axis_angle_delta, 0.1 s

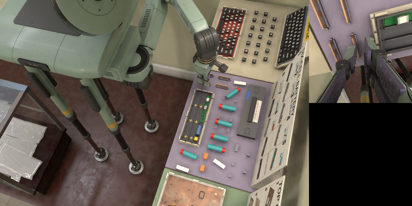R 490 71 873, 0 0 -100, -24 -97 0, 12. Camera 654 -615 1991, -26 41 -87, 94 32 -12

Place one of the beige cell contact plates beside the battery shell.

position: -0.3 0.7 0.0; rotation: 0.04 0.00 1.00 12.2
